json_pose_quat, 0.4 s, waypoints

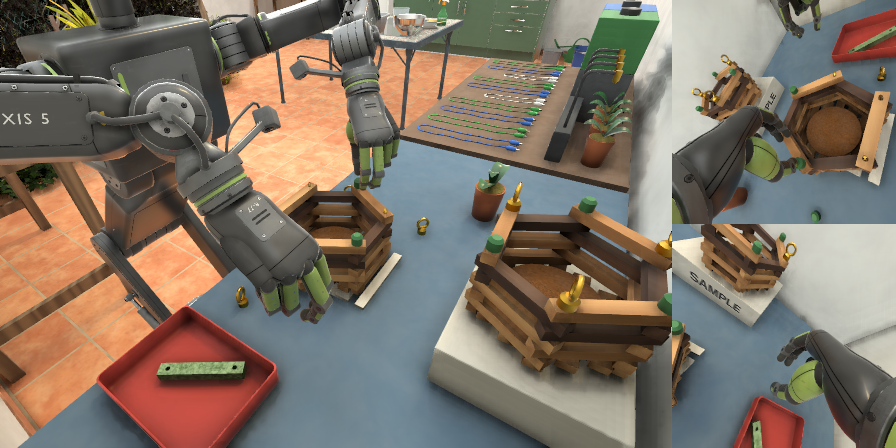R 558 -189 161, 0 0 -100, 100 1 0, 33, tips 15 23 125, 24 71 125, 7 71 125, -10 40 66, -21 39 60. L 479 104 154, -1 0 -100, -77 64 1, 34, tips 16 -23 124, 24 -71 125, 7 -72 125, -10 -40 66, -21 -39 60. Base. Camera 758 -379 482, -45 64 -62, 83 56 -3
{"right": {"position": [0.558, -0.189, 0.161], "rotation": [0.001, 0.704, 0.710, -0.002], "gripper": 0.033, "thumb": [0.015, 0.023, 0.125], "index": [0.024, 0.071, 0.125], "middle": [0.007, 0.071, 0.125], "ring": [-0.010, 0.040, 0.066], "little": [-0.021, 0.039, 0.060]}, "left": {"position": [0.479, 0.104, 0.154], "rotation": [0.006, 0.427, -0.904, -0.002], "gripper": 0.034, "thumb": [0.016, -0.023, 0.124], "index": [0.024, -0.071, 0.125], "middle": [0.007, -0.072, 0.125], "ring": [-0.010, -0.040, 0.066], "little": [-0.021, -0.039, 0.060]}, "base": [0.000, 0.000, 0.000]}

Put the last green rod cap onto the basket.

{"right": {"position": [0.557, -0.189, 0.161], "thumb": [0.015, 0.022, 0.124]}, "left": {"position": [0.455, 0.167, 0.154], "gripper": 0.033, "thumb": [0.015, -0.024, 0.124], "ring": [-0.010, -0.040, 0.065]}}
